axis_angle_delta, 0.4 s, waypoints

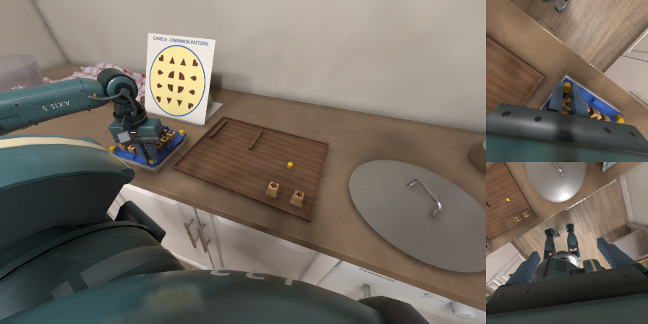R 323 -140 1361, 0 0 -100, 0 -100 0, 110. L 260 504 965, 0 1 -100, -61 79 0, 15. Base. Head 37 44. Camera 95 49 1343, 57 43 -70, 60 -80 0

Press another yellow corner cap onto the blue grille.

left position: 0.0 0.0 -0.5; gripper: 0.7
